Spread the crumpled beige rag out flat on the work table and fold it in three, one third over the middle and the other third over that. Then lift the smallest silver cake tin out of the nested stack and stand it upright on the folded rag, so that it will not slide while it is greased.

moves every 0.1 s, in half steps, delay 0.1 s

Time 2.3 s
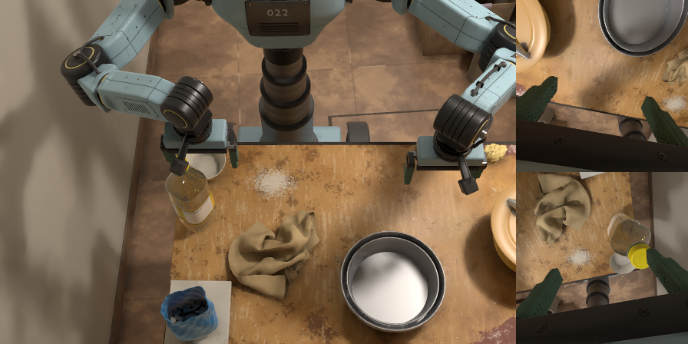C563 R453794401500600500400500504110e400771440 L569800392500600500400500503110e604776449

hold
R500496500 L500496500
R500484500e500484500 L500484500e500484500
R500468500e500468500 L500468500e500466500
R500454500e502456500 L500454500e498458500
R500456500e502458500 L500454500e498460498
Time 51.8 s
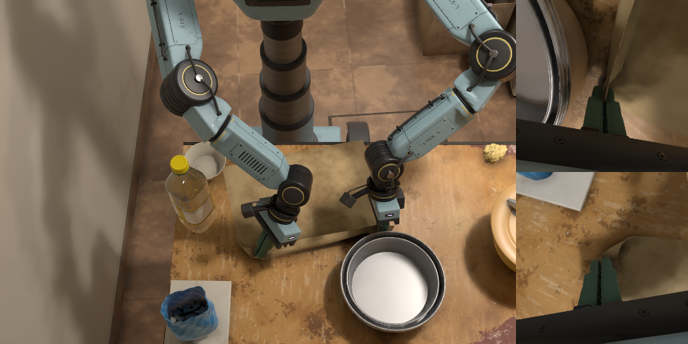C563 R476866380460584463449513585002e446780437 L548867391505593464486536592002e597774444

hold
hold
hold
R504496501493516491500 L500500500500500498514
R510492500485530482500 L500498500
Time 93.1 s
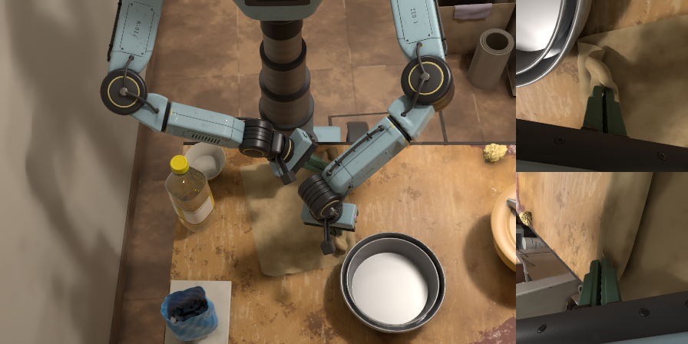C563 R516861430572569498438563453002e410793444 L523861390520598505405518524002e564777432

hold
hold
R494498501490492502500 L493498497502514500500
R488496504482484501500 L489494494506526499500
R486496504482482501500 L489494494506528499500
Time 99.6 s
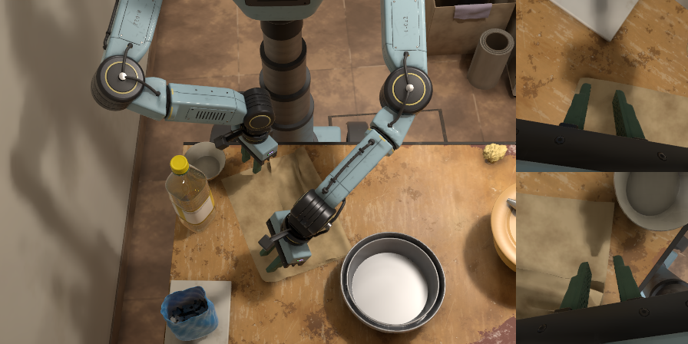C563 R468860432482598488442499581030e412773436 L482859371453587482465500594030e554789435

R445502446487538520500 L495512495
R450506449489536518500 L495510497500498502500
R469504470494522511500e508494497 L495506497
R489500492497506505500e506494497
hold
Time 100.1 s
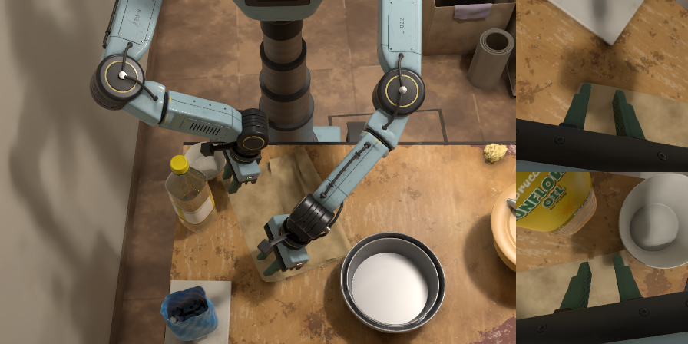C563 R458861422467593487464500593030e412772436 L481862370452586482464499593030e551790436

hold
R497514496502500498500 L495510497
R493526495501500496500 L489522494500500498500
R489530496501500496500 L483528495
R489528496501500496500 L485526494500500498500
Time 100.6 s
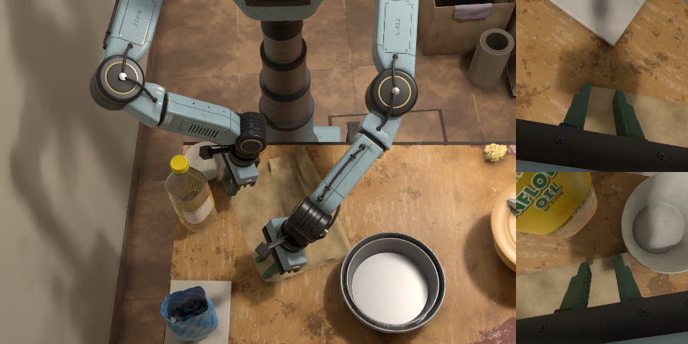C563 R457865421468594488464500593030e412774436 L480865369453586482464500593030e548791436

R493516497 L493516495
L498504498
hold
hold
R500500500
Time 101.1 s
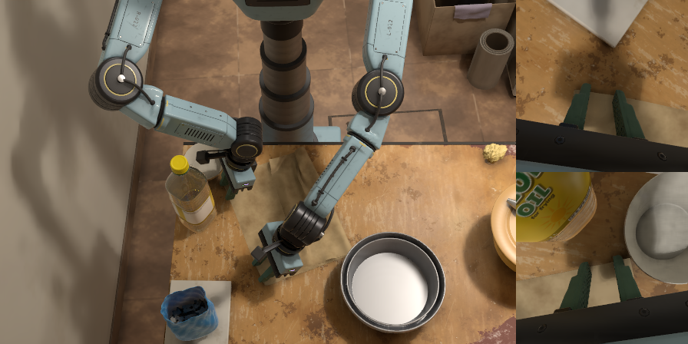C563 R456867421470595488464500593030e410776437 L478867369453586481464500593030e541793437

R500504500 L498502500
R500506500 L498504498
R498506500 L498506498
R498506500 L498506500
L496506501
L496508499
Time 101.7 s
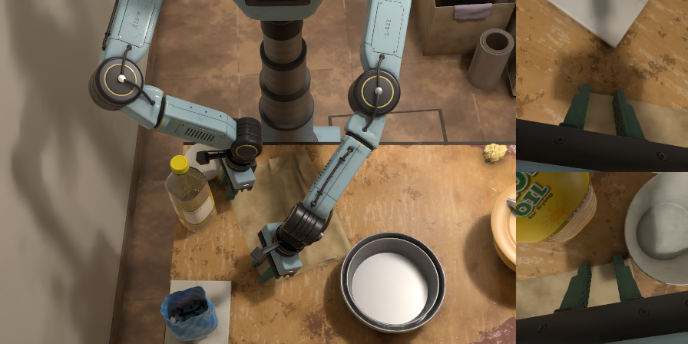C563 R456868421470595488464500593030e410776437 L478868368453586481464500593030e539793438

hold
R498506498500500500490 L500506502500500500490
R499508496 L499508504
R501506492500500500490 L497508509502500498492
R503506491502500500493 L498508510
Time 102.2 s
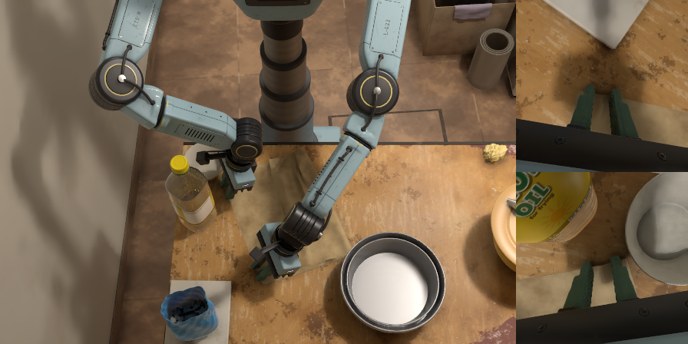C563 R456868420470594488464500593021e410776437 L477868368453586481464501593020e539793438

R502506490500500500490 L499508508500500500493
R502506490500500500491 L498508510500500500493
R503506491500500500495 L498508510
L499508508502500500495
L501508504
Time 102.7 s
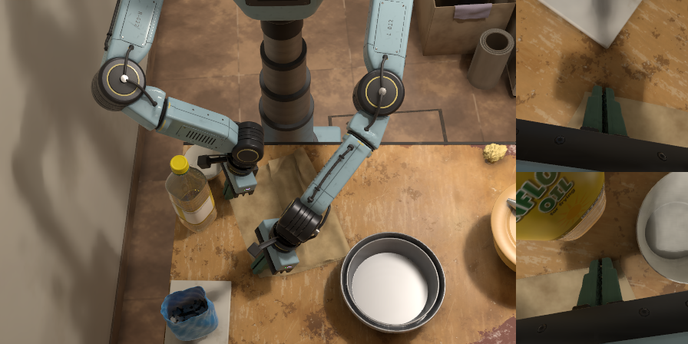C563 R457868418469594488464500593003e412776437 L476868371453586481463501593002e542794438

hold
hold
hold
R506484501499498508500 L509486505498502502500
R512464502497498519500 L517464507497504507500
R519452503495498523500 L523448506495504509500
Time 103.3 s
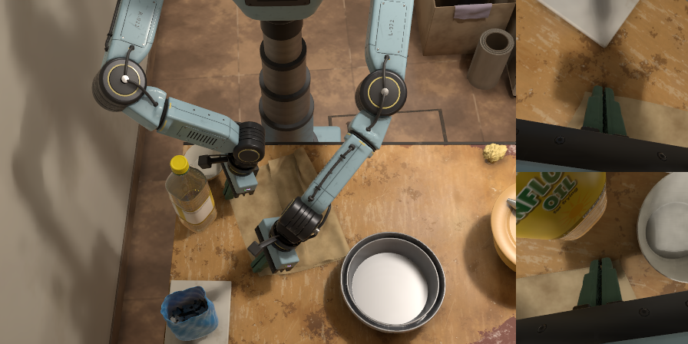C563 R457865418465593487463499593003e416774436 L477866371452585480464501593002e549793437

R519450507496496523500 L522448511495504509500
R524456508497494523500 L524454512495504509500
R530462510499494520500 L528462512493506507500
R534468511499494520500 L534466513493508507500e561486505
R536472513501494518500 L535470515493508505500
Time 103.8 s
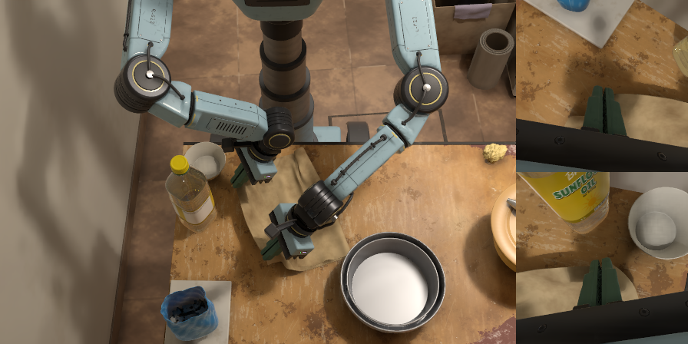C563 R465853420448584483459493591003e430770433 L484854375444580478468504595002e568789437

R541478514502494514500 L539478518492508503500
R545484515502492512500 L543484518492508503500
R547490517504492512500 L547490517494508503500
R547494519505492509500 L547494519494508501500
R545502517505494507500 L545502517494508499500
